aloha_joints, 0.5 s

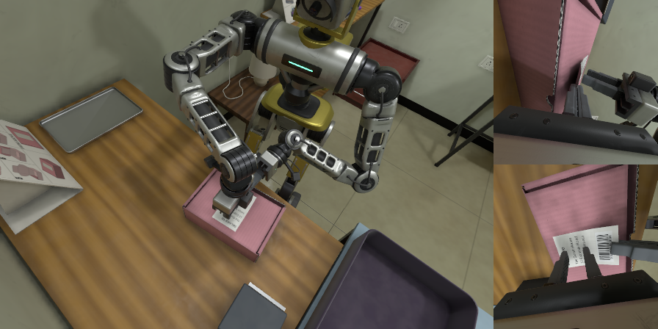R joints 92 5 -96 69 -87 85 -24, 499 18 887, 3 0 -100, -100 3 -3, 28. L joints 19 23 -62 129 -29 -74 -30, 425 21 880, 92 -21 -34, 34 -1 94, 0. Torso joints 356. Base. Camera 753 133 1500, -54 -20 -82, -48 87 11
[0.335, 0.395, -1.078, 2.245, -0.501, -1.300, -0.528, 0.00, 1.610, 0.093, -1.680, 1.209, -1.523, 1.478, -0.426, 0.25, 0.356, 0.000, 0.000, 0.000]

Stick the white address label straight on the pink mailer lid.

[0.326, 0.401, -1.082, 2.237, -0.510, -1.287, -0.517, 0.00, 1.575, 0.090, -1.698, 1.204, -1.548, 1.443, -0.425, 0.25, 0.356, 0.000, 0.000, 0.000]
